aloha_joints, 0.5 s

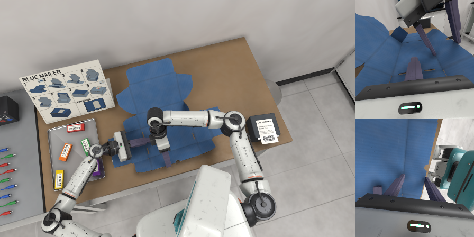R joints 86 10 -85 83 -70 102 -15, 357 0 36, -42 -1 -91, -91 0 42, 70. L joints 53 49 -69 93 -43 48 -83, 465 37 18, 2 -95 -32, -100 -1 -2, 0. Torso joints 304. Base. Camera 97 40 1181, 35 -12 -93, -31 -95 1
[0.926, 0.857, -1.212, 1.625, -0.745, 0.836, -1.456, 0.00, 1.499, 0.180, -1.475, 1.443, -1.228, 1.776, -0.260, 0.55, 0.304, 0.000, 0.000, 0.000]

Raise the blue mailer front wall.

[0.938, 0.849, -1.252, 1.608, -0.794, 0.834, -1.425, 0.00, 1.602, 0.250, -1.577, 2.015, -1.634, 1.578, 0.190, 0.53, 0.303, 0.000, 0.000, 0.000]
